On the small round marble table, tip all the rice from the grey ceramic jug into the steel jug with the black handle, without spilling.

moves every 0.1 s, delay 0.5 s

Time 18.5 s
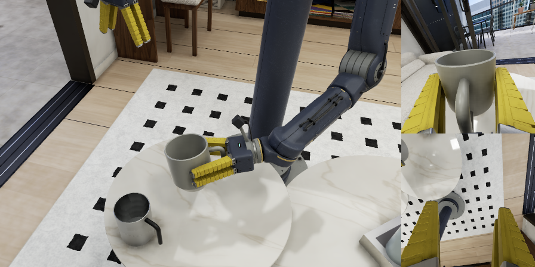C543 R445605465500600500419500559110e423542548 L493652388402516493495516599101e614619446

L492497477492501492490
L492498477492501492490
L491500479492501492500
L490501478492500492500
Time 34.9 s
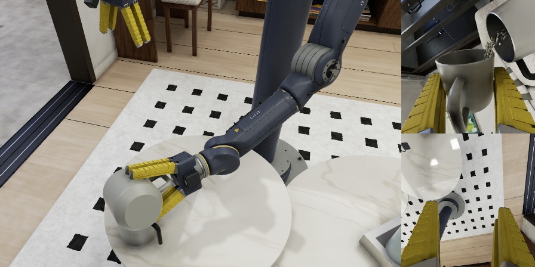C543 R445605465500600500419500559110e423542548 L463650360416501446522591466097e575610436

L499499501498501499500
L499499501498500499500
L499499501498500499500
L499499501498500499500
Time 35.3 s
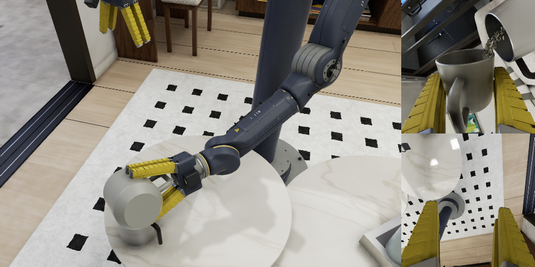C543 R445605465500600500419500559110e423542548 L463650360415500447523590464097e575610436

L500499501498501499500
L499499501498501499500
L499499501498500499500
L499499501498500499500
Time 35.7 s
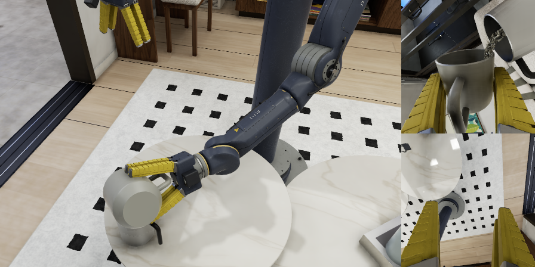C543 R445605465500600500419500559110e423542548 L462650361415500447524589461097e575610436

L499499502498500499500
L499499501498501499500
L499500502498501499500
L500499501498500499500
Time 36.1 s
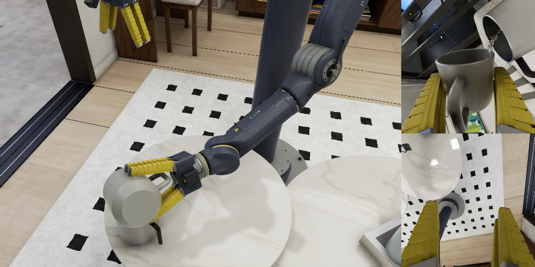C543 R445605465500600500419500559110e423542548 L462650361414500448525588459097e575610436

L500499501498500499500
L499499501498500499500
L499500501498501499500
L499499501498501499500
